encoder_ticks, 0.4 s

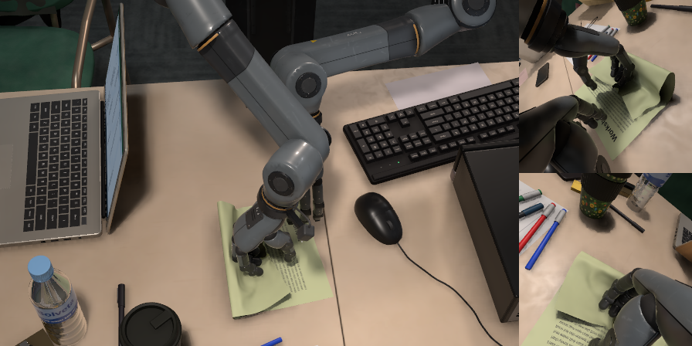R joints 88 10 -116 51 102 -66 143, 658 -21 25, 2 35 -94, 10 -93 -35, 40, tips 17 19 124, 26 75 125, 6 75 125, -15 75 121. L joints 37 31 -64 104 20 -84 78, 518 22 41, -17 0 -98, -98 -8 17, 96, tips 17 13 122, 29 -106 123, 6 -107 125, -18 -107 121. Torso joints 633. Camera 1333 -57 1202, -59 1 -81, 2 100 0
3048,2165,726,2632,3208,1302,3674,40,17,19,124,26,75,125,6,75,125,-15,75,121,2475,2404,1317,3237,2279,1088,2931,96,17,13,122,29,-106,123,6,-107,125,-18,-107,121,633

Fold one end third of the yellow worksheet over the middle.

3040,2160,729,2621,3209,1306,3667,43,17,18,124,26,76,125,6,80,126,-15,75,122,2464,2395,1303,3203,2261,1121,2934,96,17,14,121,29,-107,124,6,-107,125,-18,-107,121,632
